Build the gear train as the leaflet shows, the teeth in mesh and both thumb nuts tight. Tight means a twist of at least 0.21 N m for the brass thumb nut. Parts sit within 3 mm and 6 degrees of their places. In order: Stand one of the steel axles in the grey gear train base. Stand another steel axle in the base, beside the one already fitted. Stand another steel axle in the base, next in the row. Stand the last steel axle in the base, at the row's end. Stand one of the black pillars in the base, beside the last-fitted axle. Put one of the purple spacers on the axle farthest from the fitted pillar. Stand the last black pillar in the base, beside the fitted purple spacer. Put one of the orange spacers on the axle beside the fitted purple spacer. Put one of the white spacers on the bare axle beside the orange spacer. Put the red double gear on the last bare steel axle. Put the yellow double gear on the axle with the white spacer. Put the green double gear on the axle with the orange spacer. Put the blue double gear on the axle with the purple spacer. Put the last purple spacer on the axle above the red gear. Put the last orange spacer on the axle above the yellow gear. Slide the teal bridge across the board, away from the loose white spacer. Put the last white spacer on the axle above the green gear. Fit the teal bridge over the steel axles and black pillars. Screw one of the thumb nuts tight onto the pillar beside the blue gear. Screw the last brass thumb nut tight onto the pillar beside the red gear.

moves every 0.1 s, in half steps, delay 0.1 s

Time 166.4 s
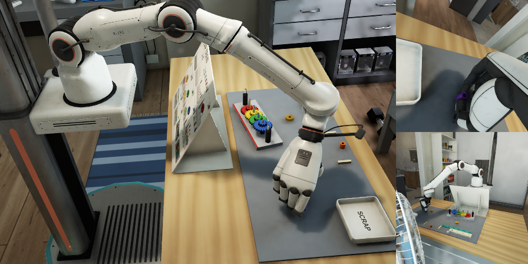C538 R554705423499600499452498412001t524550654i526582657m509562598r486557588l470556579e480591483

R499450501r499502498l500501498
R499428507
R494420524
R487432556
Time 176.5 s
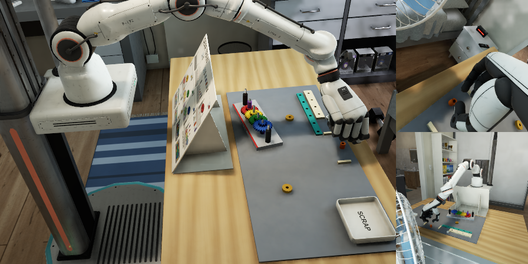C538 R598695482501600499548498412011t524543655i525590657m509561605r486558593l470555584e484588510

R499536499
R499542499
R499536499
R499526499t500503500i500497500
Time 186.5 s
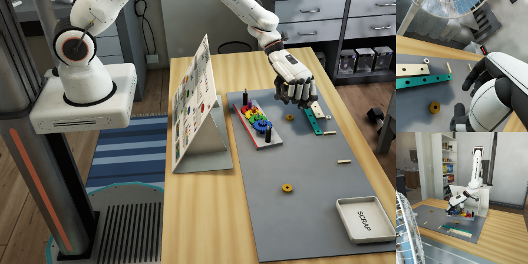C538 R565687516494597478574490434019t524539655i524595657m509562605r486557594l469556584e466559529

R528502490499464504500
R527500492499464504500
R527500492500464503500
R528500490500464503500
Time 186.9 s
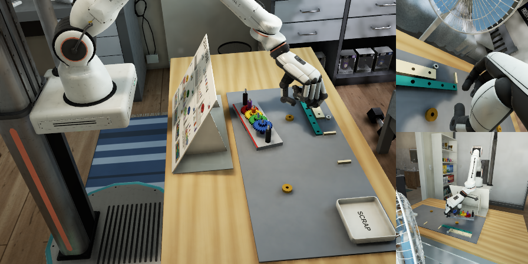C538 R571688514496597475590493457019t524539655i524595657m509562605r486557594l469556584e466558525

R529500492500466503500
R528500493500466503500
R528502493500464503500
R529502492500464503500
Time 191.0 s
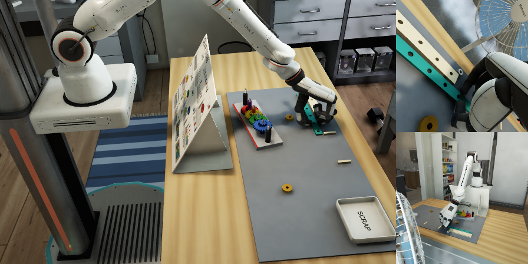C538 R584706511503596472600499507006t524545655i526582657m509563593r486558583l470558575e476572516

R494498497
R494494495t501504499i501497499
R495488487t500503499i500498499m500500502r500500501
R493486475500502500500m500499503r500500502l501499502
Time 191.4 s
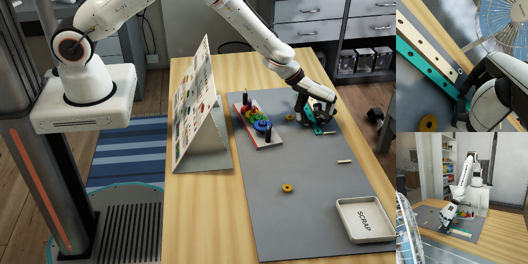C538 R584706511503596472600499507007t524545655i526582657m509563591r486560582l469558575e476571516

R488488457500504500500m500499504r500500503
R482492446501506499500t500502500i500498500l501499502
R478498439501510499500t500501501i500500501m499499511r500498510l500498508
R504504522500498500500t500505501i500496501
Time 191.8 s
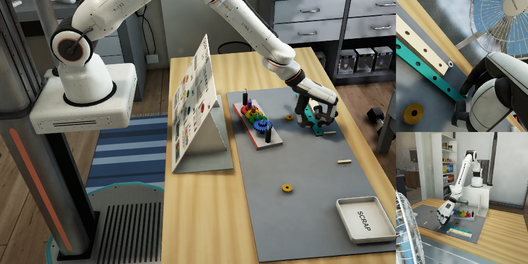C538 R582703503503596472600498505002t524548654i526580656m509562595r486559584l470557577e474568512

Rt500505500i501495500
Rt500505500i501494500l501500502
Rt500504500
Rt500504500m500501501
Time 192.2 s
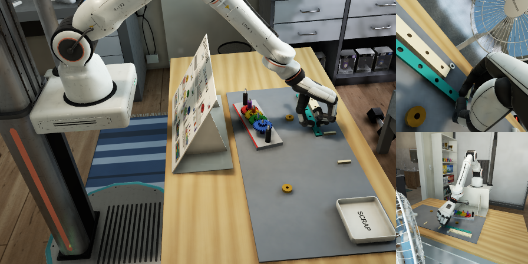C538 R583703506503596472600499505000t524553655i527576657m509561605r486557594l469555584e475569514

R499502504500498500500t500495500i499509499
R499502513t500489500i498515499
R498504517503496500500t500484500i498518499
R498504517503496500500i498512500
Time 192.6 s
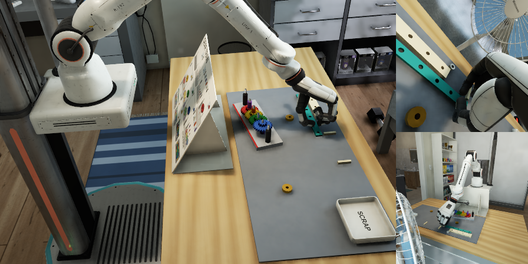C538 R583703507503596472600499506001t524550655i526583656m509562606r486557594l470555585e475569514

R498506511
R498510509
R496512502
R496510499
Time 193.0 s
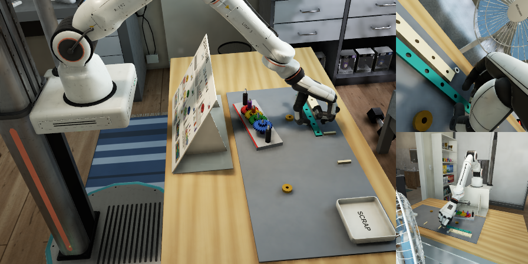C538 R583704510503596473600499508019t524539655i524595656m509562606r486557594l470555585e475569515

R497508497
R499508499
Rt500506500i500495500
R497504500
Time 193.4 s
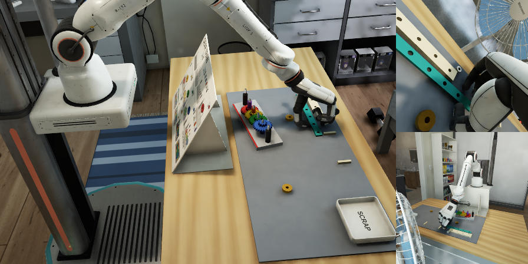C538 R583706510503596474600499508019t524539655i524595656m509562606r486557594l470555585e476571515

R497504500t500505500i501495500
Ri501495500
R497504500i501495500
Rt500501500i500495500
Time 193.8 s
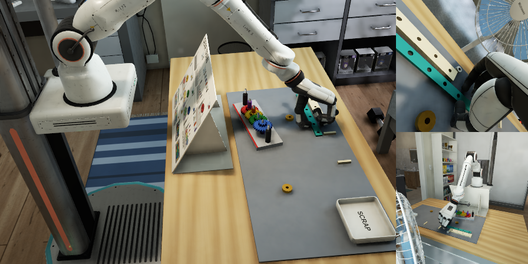C538 R583706510503596474600499508010t524545655i525590657m509562605r486557594l470555585e476571515

Rt500503500i500495500
Rt500503500i500495500
Rt500504500i501495500
Rt500498500i501494500
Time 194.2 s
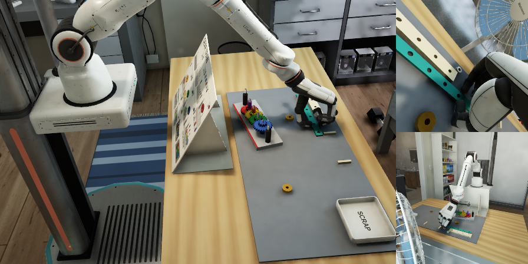C538 R583706510504596474600499508006t524547655i525586657m509562605r486557594l470555585e476571515

Rt500500499i500499499
Rt500502498i500497498m500500498r500500498l500500498
Rt500504498i500497498m500499495r500500496l501500496
Rm500500495r500500496
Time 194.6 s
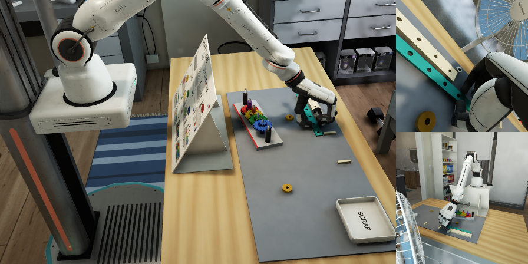C538 R583706510503596474600499508005t524547654i525584656m509562604r486557593l470555584e476571515

Rm500500495r500500496l501501496
R491504498500502500500m500500495r500500496l501501496
R483504495500506500500m500500496r500501496
R476504494500512500500m500500496r500501496l500501497
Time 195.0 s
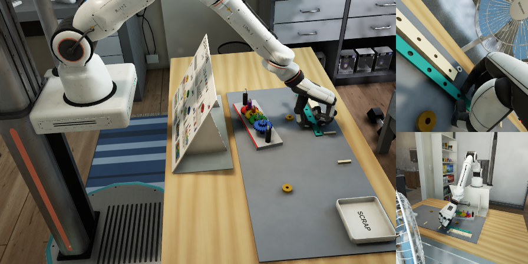C538 R583706510503596474600499507005t524547654i525584657m509562597r486557587l470556578e476571515

R473502494500514500500m500501496r500501496l500501497
R473502494500514500500
R474504493500514500500m500501497r499502498l500501498
R473504486500516500500
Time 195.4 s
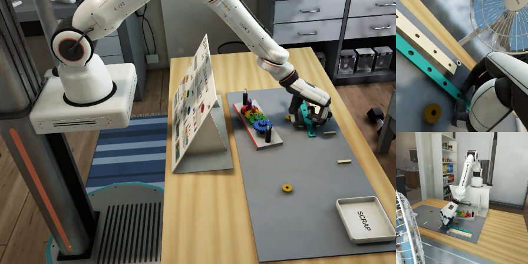C538 R578706509501597474600498497005t524547654i525584657m509562593r486558583l470558575e475568516

R471504473499516501500
R470502459499514501500
R475502447499512501500
R481502441500508500500t500503499m500500501l501500501
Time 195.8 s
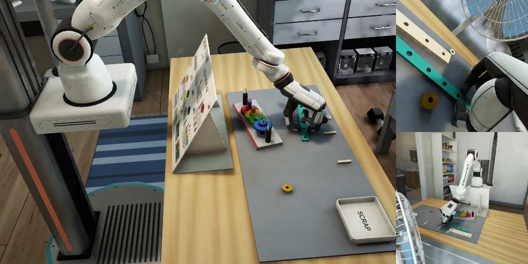C538 R572706502498596474599498486006t524546654i525584657m509563591r485560582l469558574e473566516

R486504441500506500500i500498499m500500502r500500501
R488502440m500500504r500500502l501499502
R489502438500502500500r500499502l500499502
R489502438500504500500
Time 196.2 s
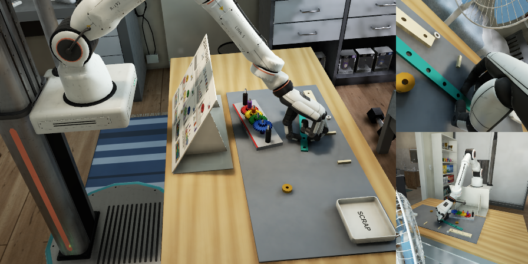C538 R570706490497597474598498482006t524547654i525584656m509563594r486559584l470558576e473565510

R489502441500504500500i501497499
R485502443500506500500m500500499r500501499l501500500
R481502444500510500500
R478502444499514499500
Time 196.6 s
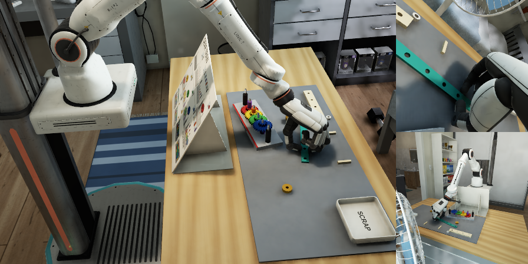C538 R567706477496597475598499478006t524546655i526584656m509563595r486559584l469557577e472564503

R476502443497516500500i500498499m500500501
R474502449499516501500r500499501l501500501
R474502454500518500500m500500502
R472502463500520500500
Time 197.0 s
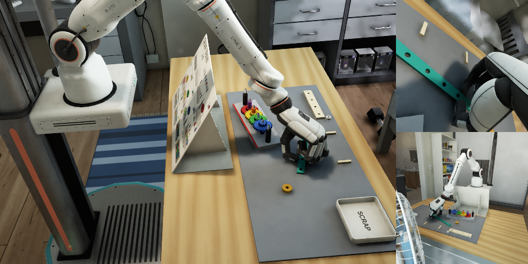C538 R562706466493597475594499467006t524547655i526584656m509563595r486559585l470557577e471564499

R470502470499520501500
R474502476497520500500
R477502481499520499500
R481502485500520500500t501503499
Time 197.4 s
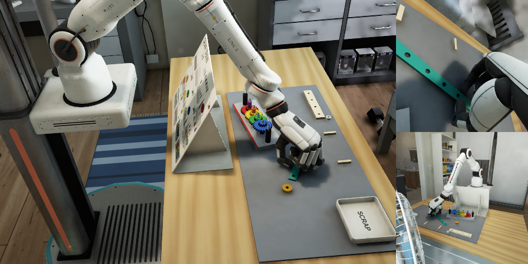C538 R557706459489597476588498453006t524547655i526584656m509563596r486559585l470557577e470563497

R485502489499520501500
R488502492499520501500
R490502493499520501500
R490502493499518501500
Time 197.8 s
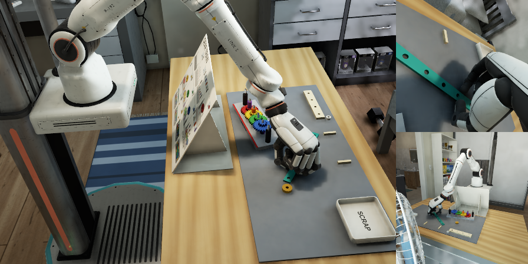C538 R554706457486597479580498440006t524547654i526584656m509563596r486559585l470557577e470563498

R491504495500516500500
R493504496500512500500
hold
Ri500497499
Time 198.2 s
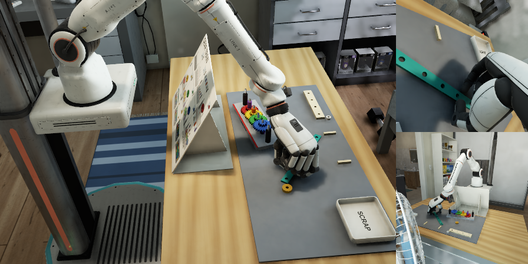C538 R553706456483597480573499432006t524547654i526584657m509563596r486559585l470557577e471564498

Rm500500499
Ri500496499r500501499l500500499
R497502500t500502499i500498499r500500499
Rt501500500i501500500m500500501r500499500l500500501
Rt500499500i500501500r500500501l500500501
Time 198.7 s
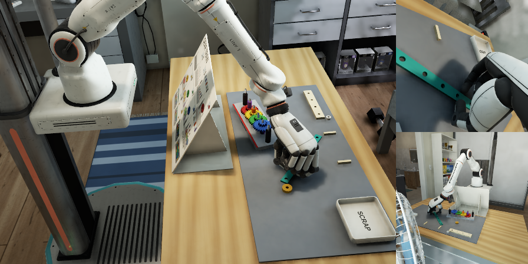C538 R553706456483597480573499432006t524547654i525584657m509563595r486559585l469557577e471564498

Rt500498500i500502500
Rt500497500i500503500
Rt500496500i499504500
Ri499505500
Ri499505500
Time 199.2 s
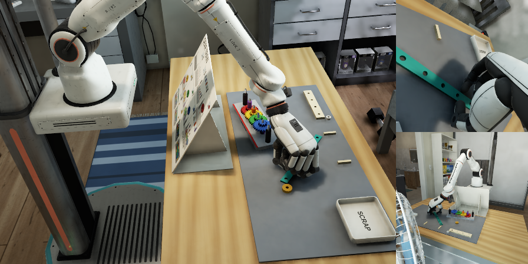C538 R553706456483597480573499432010t524544654i526587656m509563596r486559586l469557578e471564498

hold
Ri500502501
Ri500500501
R499500499i500499500
R499490499i500499500
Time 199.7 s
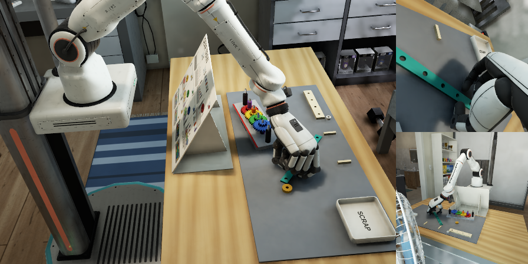C538 R553706456483597480573499432014t524542654i525591657m509563596r486559586l469557578e471564498

R499474499
R507458507500494500500i500501500m500499504r500500503l501500502
R525452523503486500500i500501500m500499506r500498504l501498504
R541460538507476498500m500500507r500498506l501498504
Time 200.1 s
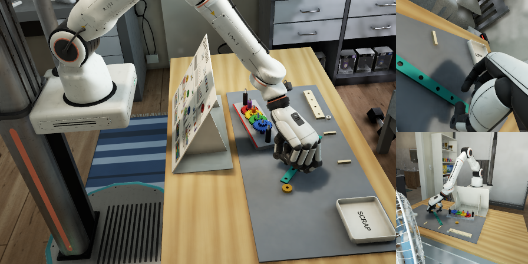C538 R554700457484597480575499434013t524542654i525591656m509562599r486559587l469557579e469561499

R554478547508468500500m500500505l501499504
R559492551508464500500r500500503
R559494554510464498500r500500502l500500502
R556494551511464497500
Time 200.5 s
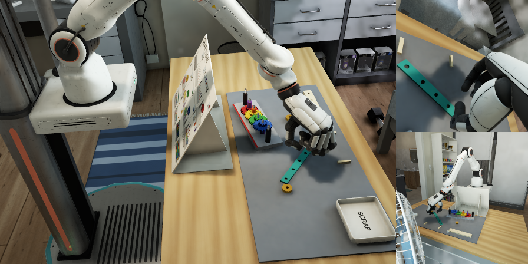C538 R566695468488598482589502454014t524542654i525591656m509562605r486557593l470555583e468560501

R553496549511466497500m500500501l500500501
R549496545511468497500
R541496541510470495500
R533496535508474497500
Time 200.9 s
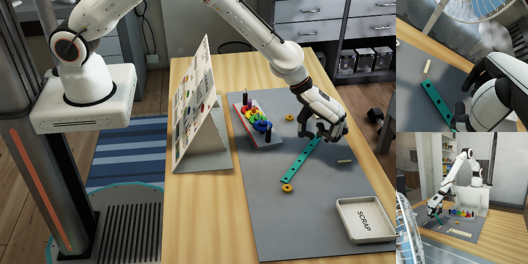C538 R578694479493599486597504478014t524542654i525591656m509561605r486557593l470555585e470563501

R528498537508476497500
R526500537508476497500
R524500536508476497500
R524496536508476497500
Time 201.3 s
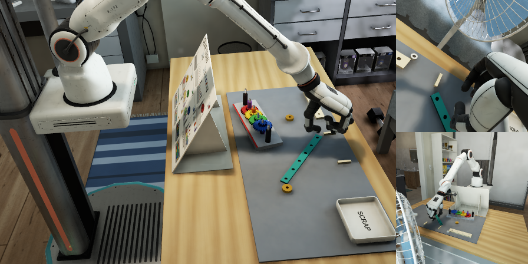C538 R584693487496599489600503496014t524542654i525591656m509561605r486557593l470555585e472566501

R523498540510474498500
R523498543510472498500
R522496547510468498500
R521496554513464498500
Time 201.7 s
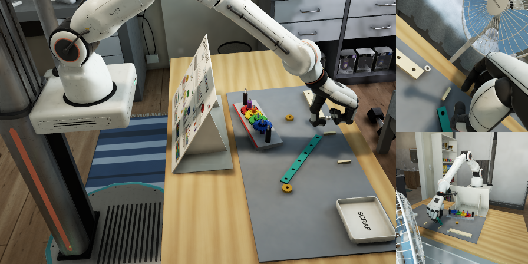C538 R590692496499600494599502517014t524542654i525591656m509561605r486557593l470555585e475569500

R519496559514464497500
R518496557513464498500
R516496556513464498500
R516498556513466498500
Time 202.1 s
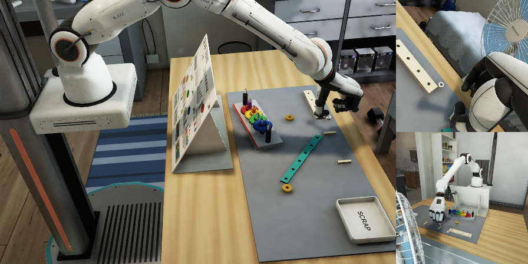C538 R594691508500600500590500543014t524542654i525591656m509561605r486557593l470555585e478575501

R515506555513468498500
R513516548511470500500
R505530529508480500500
R499536513506492500500
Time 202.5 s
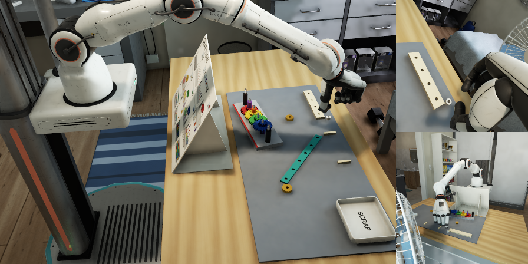C538 R598693520500600507577495564014t524542654i525591656m509561605r486557593l470555585e483589501

R497524503
hold
R499500499
hold
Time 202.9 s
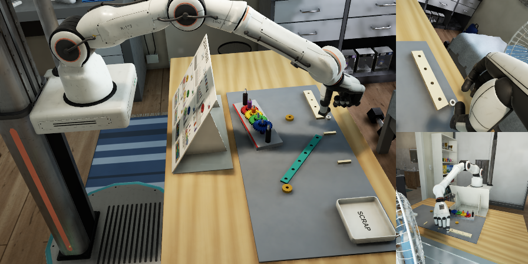C538 R598696520500600508576495564014t524542654i525591656m509561605r486557593l470555585e484591501

hold
hold
R497510500500494500500
R497520503499488499500
R496532504499484499500
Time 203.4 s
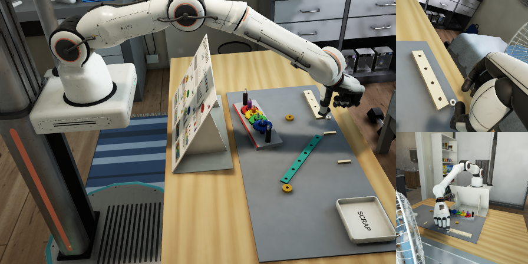C538 R598697520500600509575494566014t524542654i525591656m509561605r486557593l470555585e484592501

R495534506500482497500
R494536503500486497500
R499532501t500503500i500497500
R500520500500498500500t500505500i500495500
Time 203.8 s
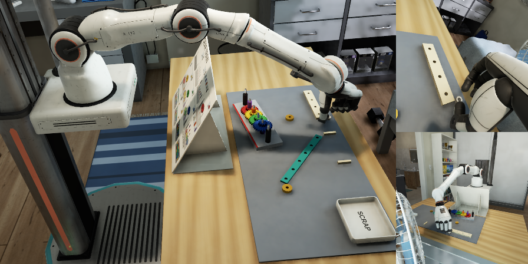C538 R597704521500600507567494574014t524542654i525591656m509561605r486557593l470555585e486601500

R499508499
R499502499i501495500
Rt500502500i501495500
Ri501495500
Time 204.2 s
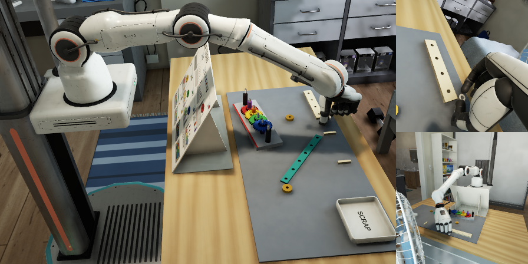C538 R598707521500600507566494575006t524547654i525587657m509561605r486557593l470555585e486604500

Rt500503500i500495500
R497502500t500503500i500495500
Rt500500499i500499499
Rt500501499i500498498m500500496r500501497l500501497
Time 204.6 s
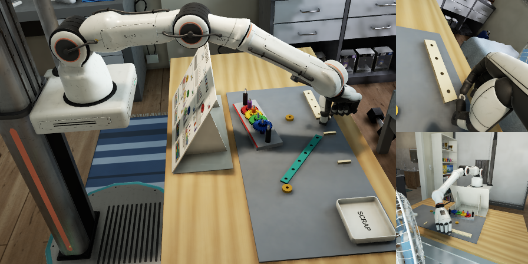C538 R598707521500600508566494575002t524548655i526582657m509561605r486557593l470555585e486604500

Rm500499495r500500496l501500496
Rt500503499i500497499r500500496l501501496
Rm500500496r500500496l501501497
R500500500l500501497
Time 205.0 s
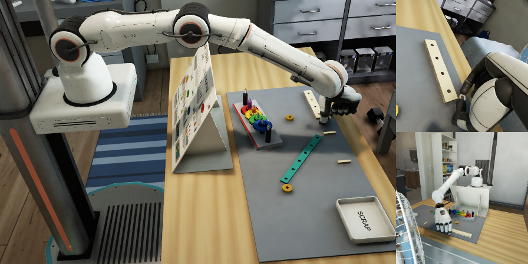C538 R597707521500600507566494575002t524548654i526581656m509561601r486557590l470556581e486604500

R500498500m500501497r499501497
R499486501
R497468500
R497448500500504500500
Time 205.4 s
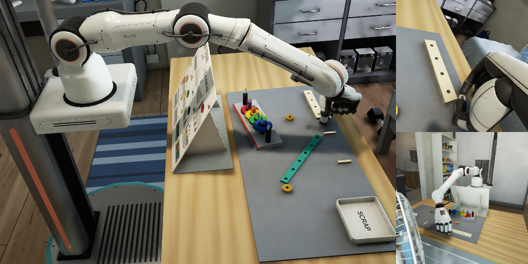C538 R598706521500600507566494575002t524548654i526581656m509562597r486558586l470557578e486603500

R499430499500510500500
R501436499500520500500
R503464497500530500500
R500492497501536501500
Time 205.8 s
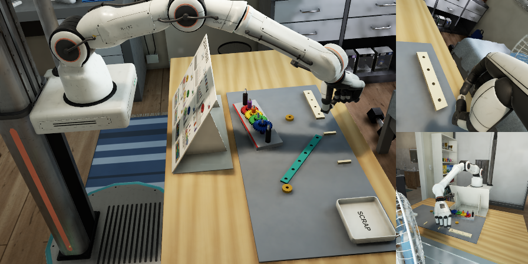C538 R598693521501600508572494569002t524548654i526581656m509562597r486558586l470557578e484590501

R503498497500538500500
R503496497499538499500
R501494499499538499500
R503494497499538499500
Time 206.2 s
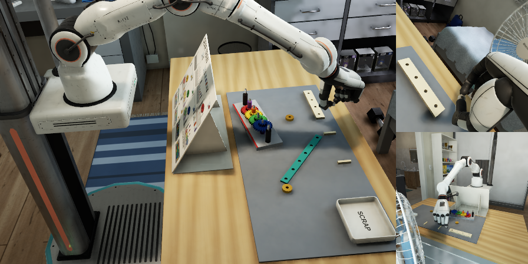C538 R599691520503600508589494546002t524548654i526581656m509562597r486558586l470557578e481581504

R503494497497538500500
R501496499497536500500
R501496499497530500500
R501496499499528499500
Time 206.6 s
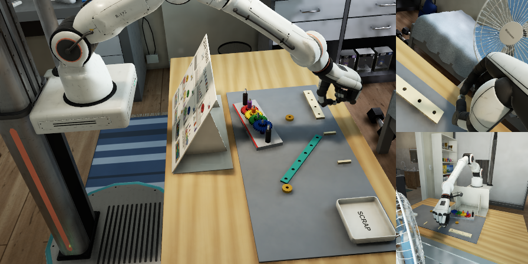C538 R600690520505600507598494519002t524548654i526581656m509562597r486558586l470557578e478575508

R503496500499526499500
R500498500497524500500
R500498497497524500500
R501496499497524500500
